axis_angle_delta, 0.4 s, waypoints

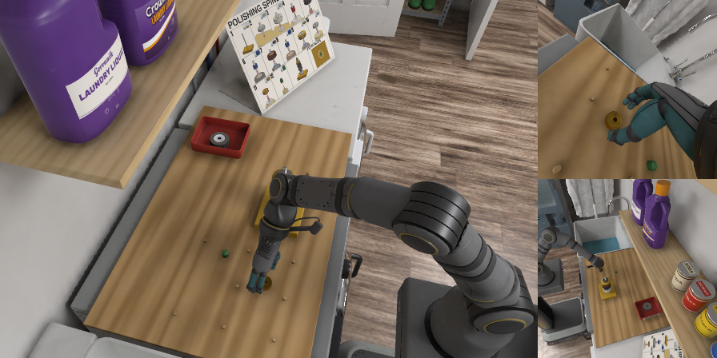R 479 -19 50, 0 0 -100, 31 95 0, 51, tips 13 7 105, 20 70 105, 6 71 105. Base. Camera 391 407 902, 13 -63 -76, -97 -23 3

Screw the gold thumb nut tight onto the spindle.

position: -0.1 -0.1 -2.4; rotation: -0.38 -0.47 -0.80 0.3; gripper: 4.3; thumb: 0.0 0.6 0.0; index: 0.0 -0.5 0.0; middle: -0.1 -0.6 0.0
base: 0.0 0.0 0.0
